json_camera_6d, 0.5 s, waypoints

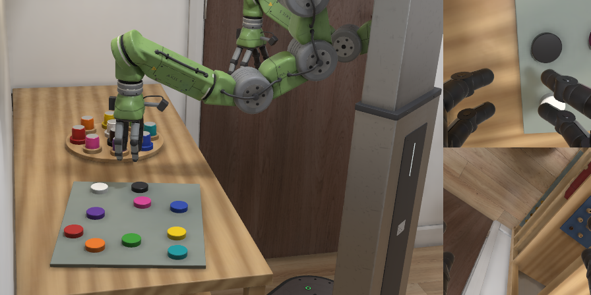R 84 -222 2256, -5 92 39, -60 28 -75, 126, tips 18 -74 147, 18 74 147, -18 74 147, -18 -74 147. L -224 7 1790, -6 92 39, -3 39 -92, 43, tips 19 29 146, 18 -30 147, -18 -30 146, -18 30 146. Base. Camera 802, 5 -92 -39
{"right": {"position": [0.084, -0.222, 2.256], "rotation": [0.798, 0.268, -0.539, -0.600, 0.281, -0.749], "gripper": 0.126, "thumb": [0.018, -0.074, 0.147], "index": [0.018, 0.074, 0.147], "middle": [-0.018, 0.074, 0.147], "ring": [-0.018, -0.074, 0.147]}, "left": {"position": [-0.224, 0.007, 1.790], "rotation": [0.997, 0.070, -0.008, -0.035, 0.391, -0.920], "gripper": 0.043, "thumb": [0.019, 0.029, 0.146], "index": [0.018, -0.030, 0.147], "middle": [-0.018, -0.030, 0.146], "ring": [-0.018, 0.030, 0.146]}, "base": [0.000, 0.000, 0.000]}

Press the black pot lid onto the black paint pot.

{"right": {"position": [0.084, -0.222, 2.256], "rotation": [0.798, 0.269, -0.539, -0.600, 0.281, -0.749], "gripper": 0.126, "thumb": [0.018, -0.074, 0.147], "index": [0.018, 0.074, 0.147], "middle": [-0.018, 0.074, 0.147], "ring": [-0.018, -0.074, 0.147]}, "left": {"position": [-0.198, 0.056, 1.768], "rotation": [0.999, 0.040, 0.032, 0.014, 0.388, -0.922], "gripper": 0.043, "thumb": [0.019, 0.029, 0.146], "index": [0.018, -0.030, 0.146], "middle": [-0.018, -0.030, 0.146], "ring": [-0.018, 0.030, 0.146]}, "base": [0.000, 0.000, 0.000]}
